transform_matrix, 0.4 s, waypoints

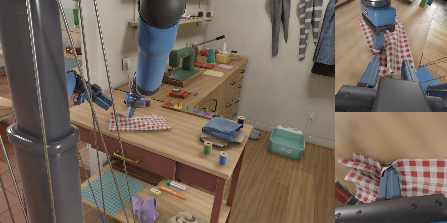R 470 152 836, -21 18 -96, 79 -55 -28, 0. L 403 226 911, 26 -81 -53, -94 -34 5, 46. Base. Camera -492 -530 1419, 82 40 -42, 46 -88 7
right matrix: 0.575 0.790 -0.214 0.470 0.818 -0.547 0.178 0.152 0.023 -0.277 -0.961 0.836; gripper: 0.000
left matrix: 0.223 -0.939 0.262 0.403 -0.481 -0.339 -0.808 0.226 0.848 0.054 -0.528 0.911; gripper: 0.046
base: 0.000 0.000 0.000

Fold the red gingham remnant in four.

right matrix: 0.575 0.790 -0.213 0.470 0.818 -0.548 0.174 0.151 0.021 -0.274 -0.961 0.830
left matrix: 0.224 -0.938 0.264 0.398 -0.481 -0.342 -0.808 0.231 0.848 0.054 -0.527 0.921
